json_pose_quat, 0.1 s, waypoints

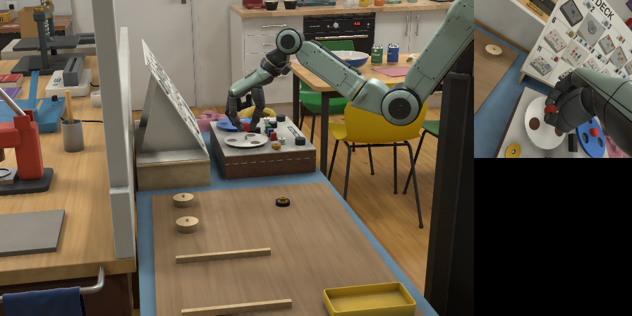R 191 -612 141, 0 0 -100, 38 -92 0, 12, tips 20 40 148, 31 71 150, 8 72 149, -13 50 70. Base. Camera 1725 138 656, -84 -43 -34, -45 89 -2
{"arm": {"position": [0.191, -0.612, 0.141], "rotation": [0.001, 0.981, 0.196, 0.001], "gripper": 0.012, "thumb": [0.020, 0.040, 0.148], "index": [0.031, 0.071, 0.150], "middle": [0.008, 0.072, 0.149], "ring": [-0.013, 0.050, 0.070]}, "base": [0.000, 0.000, 0.000]}

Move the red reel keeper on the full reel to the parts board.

{"arm": {"position": [0.267, -0.561, 0.142], "rotation": [0.000, 0.983, 0.186, -0.002], "gripper": 0.000, "thumb": [0.024, 0.070, 0.136], "index": [0.028, 0.055, 0.144], "middle": [0.008, 0.058, 0.143], "ring": [-0.013, 0.051, 0.068]}, "base": [0.000, 0.000, 0.001]}
